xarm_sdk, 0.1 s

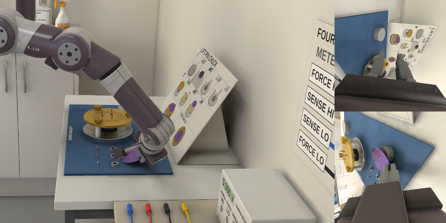R 569 -128 39, -3 73 -68, 51 -57 -64, 5. L 398 318 162, 86 -23 -45, 44 -11 89, 30. Base. Camera 384 -1352 642, 18 92 -35, 98 -16 8
right.set_servo_cartesian([569.0, -128.3, 39.0, -136.6, -21.0, 22.8])
right.set_gripper_position(41)
left.set_servo_cartesian([398.4, 317.6, 161.7, 116.9, 0.4, 75.6])
left.set_gripper_position(270)
base.move(0.0, 0.0, 0.0)

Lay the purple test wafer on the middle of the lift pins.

right.set_servo_cartesian([569.3, -128.8, 41.9, -135.5, -21.3, 22.6])
right.set_gripper_position(25)
left.set_servo_cartesian([398.8, 317.6, 161.5, 116.9, 0.5, 75.6])
